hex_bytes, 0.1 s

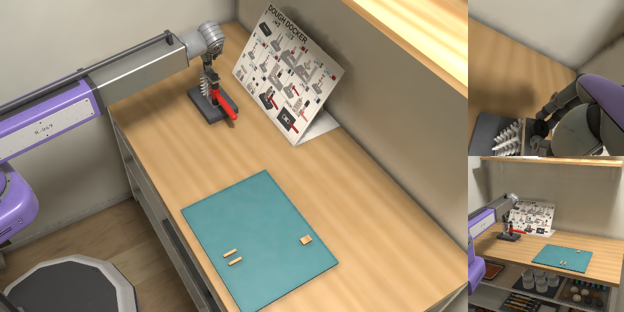R -87 1011 1207, 1 100 0, -9 0 100, 17, tips 15 31 122, 24 65 123, 6 62 123, -8 29 71, -16 30 61. Base. Camera 1172, 0 78 63, 100 0 0

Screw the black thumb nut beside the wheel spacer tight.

8008008008028008AAF868008008008008008008008008008017FC7F2800800800800800800
